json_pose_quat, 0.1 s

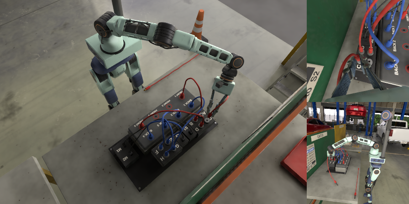R 690 166 203, 26 -58 -77, -91 -40 0, 16. Base. Camera 881 -370 1161, -39 31 -87, 63 78 -1
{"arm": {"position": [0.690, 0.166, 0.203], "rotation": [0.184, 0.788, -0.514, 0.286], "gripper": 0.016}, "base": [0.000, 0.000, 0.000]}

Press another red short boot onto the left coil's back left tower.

{"arm": {"position": [0.693, 0.161, 0.196], "rotation": [0.183, 0.787, -0.515, 0.287], "gripper": 0.007}}
